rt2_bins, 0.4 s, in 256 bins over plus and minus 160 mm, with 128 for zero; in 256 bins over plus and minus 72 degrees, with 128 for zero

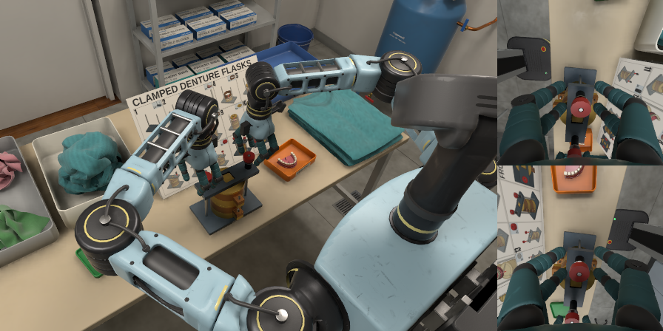R 488 -83 184, 0 0 -100, -100 -9 0, 40, tips 19 -28 131, 19 28 131, -19 28 131, -19 -28 131. L 491 86 183, 1 0 -100, 100 5 1, 40, tips 19 28 131, 19 -28 131, -19 -29 131, -19 28 131. Base. Camera -21 401 900, 50 -46 -74, -62 -78 7

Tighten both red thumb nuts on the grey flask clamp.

0 137 137 128 128 128 219 164 128 128 128 128 128 128 128 128 128 128 128 128 119 119 129 128 128 219 164 128 128 128 128 128 128 128 128 128 128 128 128 128 128 128
